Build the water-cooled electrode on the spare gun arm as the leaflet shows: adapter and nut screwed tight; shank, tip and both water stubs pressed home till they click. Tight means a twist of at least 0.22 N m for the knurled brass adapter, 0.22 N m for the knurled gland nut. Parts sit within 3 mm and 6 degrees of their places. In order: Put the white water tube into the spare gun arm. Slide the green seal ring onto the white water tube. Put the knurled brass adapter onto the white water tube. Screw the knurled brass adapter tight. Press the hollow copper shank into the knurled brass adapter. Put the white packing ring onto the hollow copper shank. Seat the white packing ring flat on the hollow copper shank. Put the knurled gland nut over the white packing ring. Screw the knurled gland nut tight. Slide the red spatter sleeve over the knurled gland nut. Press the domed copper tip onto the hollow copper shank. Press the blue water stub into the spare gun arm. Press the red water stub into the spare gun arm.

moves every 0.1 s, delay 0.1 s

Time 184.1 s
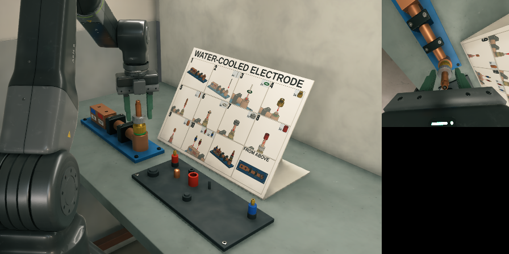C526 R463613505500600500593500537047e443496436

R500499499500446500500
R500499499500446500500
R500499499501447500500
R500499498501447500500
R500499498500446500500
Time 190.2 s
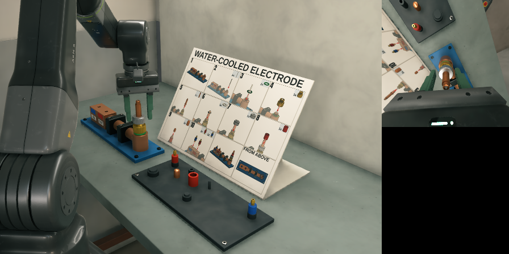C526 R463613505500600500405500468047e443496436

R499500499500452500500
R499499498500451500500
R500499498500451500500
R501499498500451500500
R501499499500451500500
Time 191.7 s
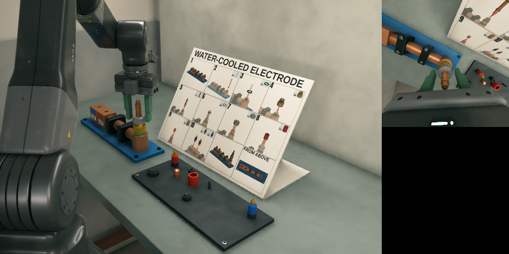C526 R462614505501600500595499468047e442496436

R500499499500500500460
R500499499500500500460
R500499499500500500460
hold
R500499498500500500464
hold
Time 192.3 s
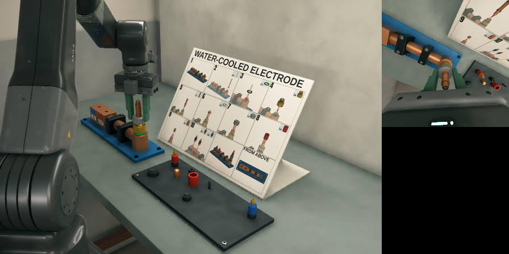C526 R462614505501600500595499468035e442496436

R500499498500512500500
R500499498500534500500
R501499498500538500500
R501499498500522500500
R501499498501509500500
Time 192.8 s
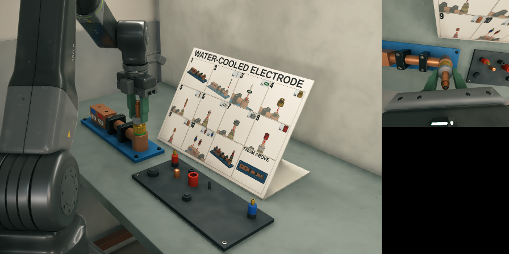C526 R462614505500600499574499433035e442496436

R502499498501505500500
R501499498500505500500
R501500499500505500500
R501500499500504500500
R502500499500504499500
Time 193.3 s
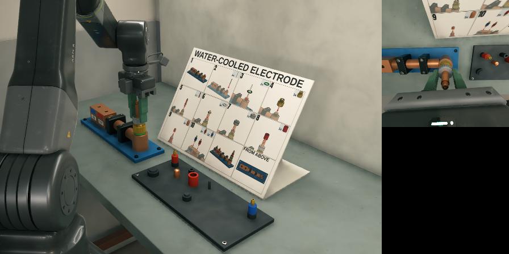C526 R462614505500600500567500426034e443496436

R502499499500505499500
R502500499500506500500
R502500499500506500500
R502500499500505500500
R502500499500505500500
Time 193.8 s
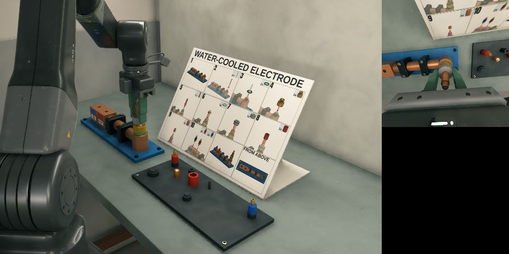C526 R462614505500600500561500421034e443496436

R501500499500505499500
R501500499500505499500
R501499498500505500500
R502499498500505500500
R502499498500504500500
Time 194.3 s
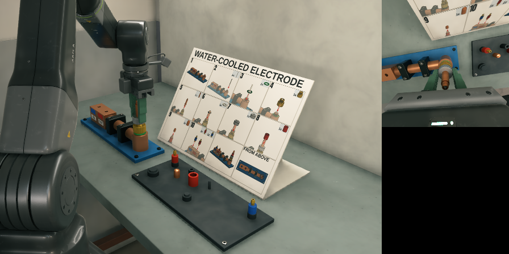C526 R462614505500600500555500417034e443496436

R502499498500504500500
R502499498500505500500
R502499498500505499500
R502499498500504499500
R502499498500504500500
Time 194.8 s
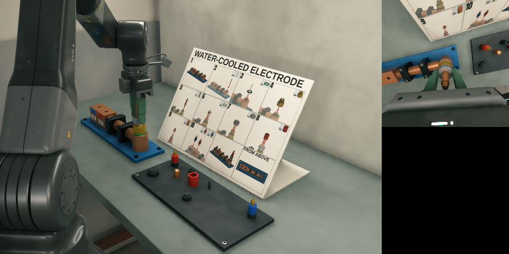C526 R462614505500600500550500413034e443496436

R502499498500504500500
R502499498500504499500
R502499498500504499500
R502499499500504500500
R502499499500504500500
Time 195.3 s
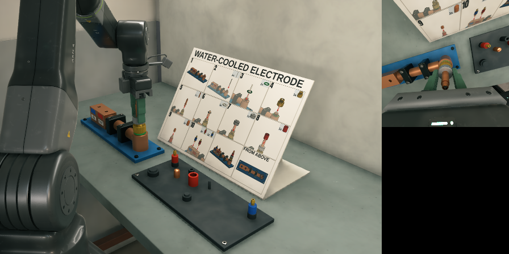C526 R462614505500600500545500411034e443496436

R502498499500503499500
R502498499500503499500
R502499499500504499500
R502499499500504499500
R502499499500504499500
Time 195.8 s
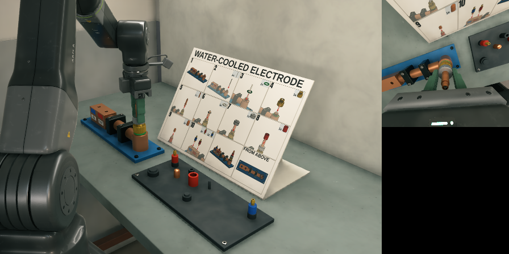C526 R462614505500600500541500409034e443496436

R502499499500504499500
R502499499500504499500
R502499498
R502499498500503499500
R502499498500504499500
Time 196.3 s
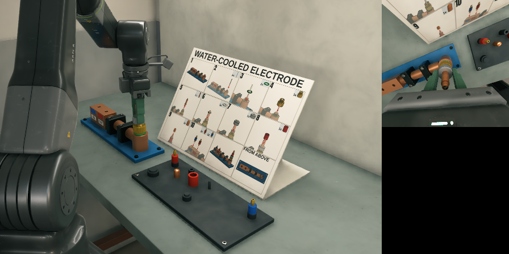C526 R462614505500600500536500407034e443496436

R502499498500504500500
R502499498500504500500
hold
R502499498500502499500
hold
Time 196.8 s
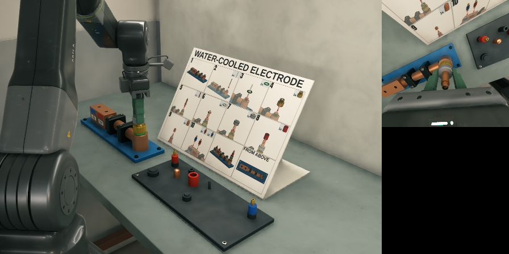C526 R462614505500600500532500405034e443496436

hold
R502499499500502499500
R502499499500504499500
R502499499500505499500
R502499499500506499500
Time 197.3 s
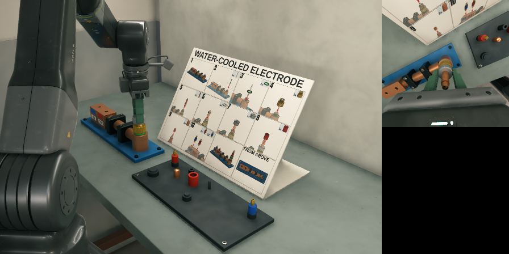C526 R462614505500600500528500404034e443496436

R502499499500506500500
R502499499500506500500
R502499499500506499500
R502499498500506499500
R502499498500505499500
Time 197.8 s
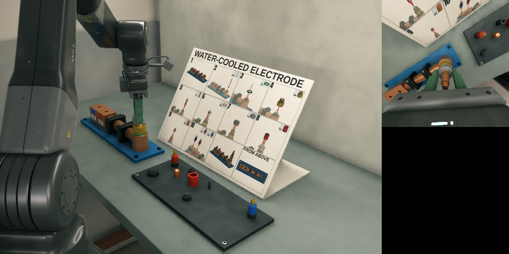C526 R462614505500600500521500402034e443496436

R502499498500505500500
R502499498500505500500
R502499498500505499500
R502499498500505499500
R502499498500505499500
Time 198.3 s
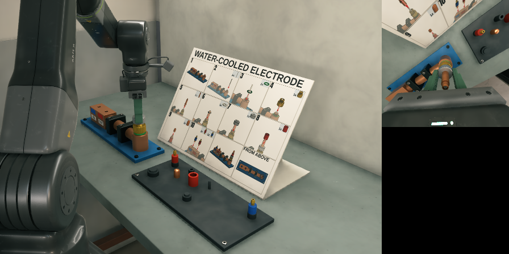C526 R462614505500600500514500401034e443496436

R502499498500505499500
R502499498500505500500
R501499498500505500500
R501499498500505499500
R501499498500504499500
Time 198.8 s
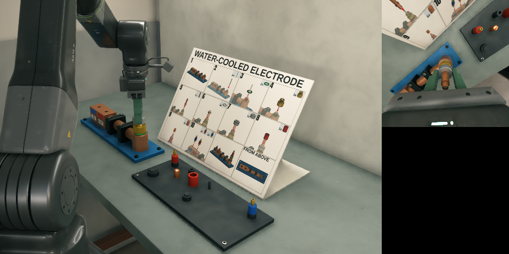C526 R462614505499600500508500400034e443496436

R501499498500504500500
R501499498500504500500
R501499498500504500500
R501499498500505499500
R501499498500505499500
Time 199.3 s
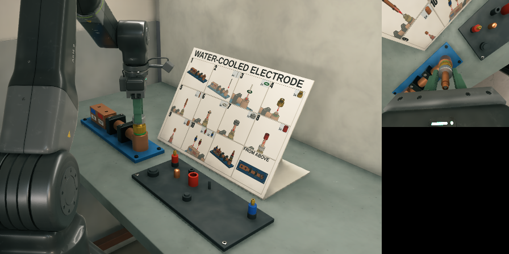C526 R462614505500600500503500400035e443496436

R501499498500504500500
R501499498500504500500
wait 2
R500499498500502500514
R500499498500502500513
hold
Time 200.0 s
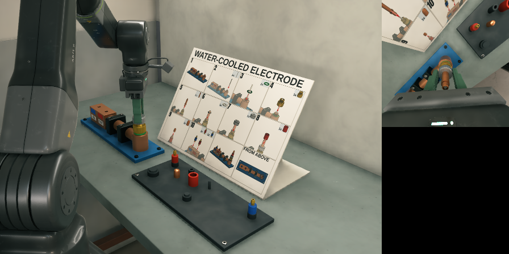C526 R462614505500600500499500400035e443496436

hold
hold
R500499499500500500500
hold
hold
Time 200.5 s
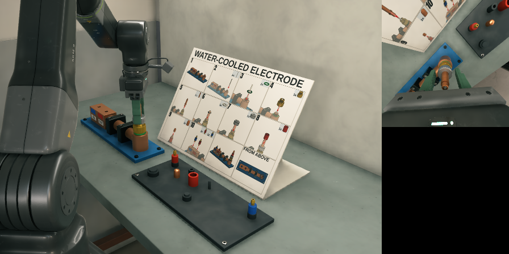C526 R462614505500600500498500400048e443496436

R500485499500498500500
R499471499500496500493
R499460499500494500500
R501458498500492500500
R507467491500488500500
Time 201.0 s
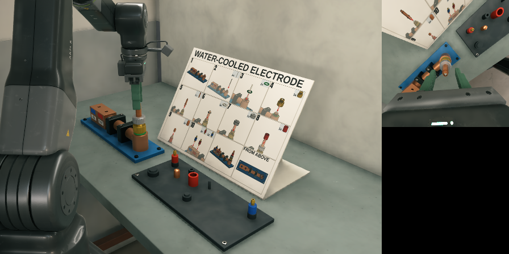C526 R462600505500600499505499400048e442492431

R513480483500485500500
R519496475500484500500
R523509469500483500500
R526516465500483500500
R527518463500483500500
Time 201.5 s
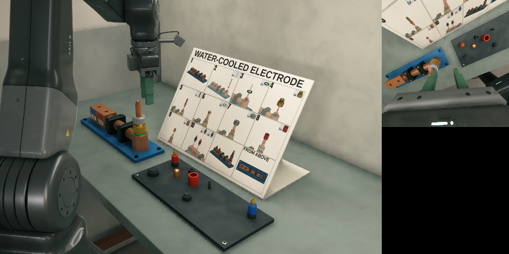C526 R472597493500600500534500406041e445487421

R528518463500483500500
R528517464500483500500
R528517464500483499500
R528517462500483499500
R528517462500483500500
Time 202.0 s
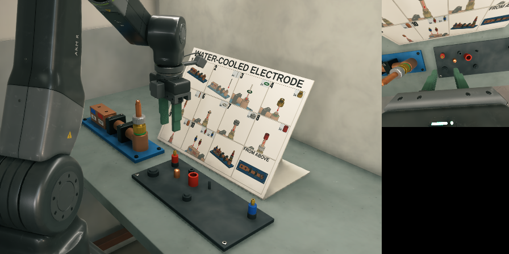C526 R488607474500600500563500422041e451485416

R528518463499483500500
R523523469499483499500
R517529478500484499500
R509528489500488500500
R503523497500493500500
